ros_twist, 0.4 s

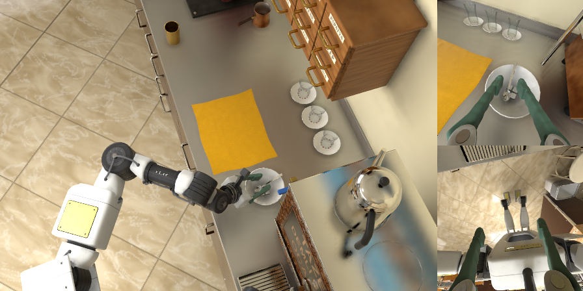R 474 35 282, -36 1 -93, 0 -100 -1, 124. L 784 439 78, 77 20 -61, 26 -97 0, 34. Camera 473 -31 1591, 13 39 -91, 95 -31 0

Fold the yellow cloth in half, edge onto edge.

right_twist: {linear: {x: 0.000, y: -0.001, z: 0.000}, angular: {x: 0.00, y: 0.00, z: 0.00}}
right_gripper: {position: 0.124}
left_twist: {linear: {x: -0.015, y: 0.206, z: 0.050}, angular: {x: -0.02, y: 0.07, z: -0.06}}
left_gripper: {position: 0.034}
